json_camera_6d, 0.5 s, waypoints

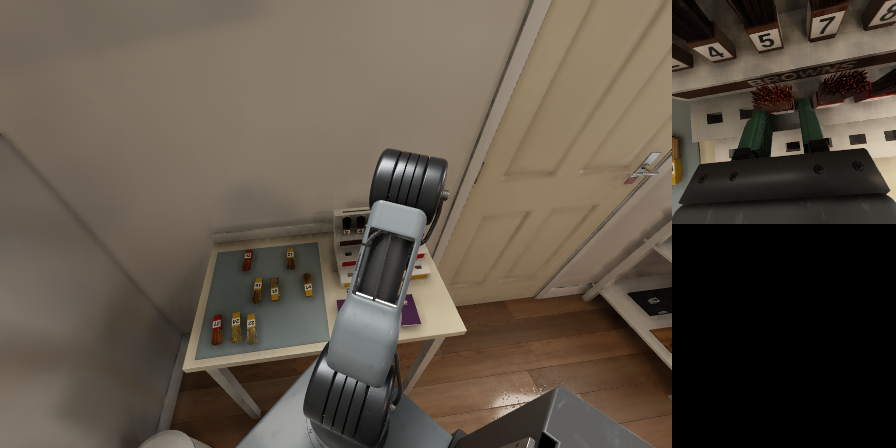R 135 88 892, -9 1 100, 99 -9 9, 32. Base. Head -48 44. Camera 783, 0 -72 -70
{"arm": {"position": [0.135, 0.088, 0.892], "rotation": [-0.087, -0.996, 0.000, 0.992, -0.087, 0.090], "gripper": 0.032}, "base": [0.000, 0.000, 0.000], "head": [-0.835, 0.773]}

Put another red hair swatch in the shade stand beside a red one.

{"arm": {"position": [0.084, 0.088, 0.845], "rotation": [-0.121, -0.992, 0.028, 0.992, -0.119, 0.046], "gripper": 0.036}, "base": [0.000, 0.000, 0.000], "head": [-0.836, 0.773]}
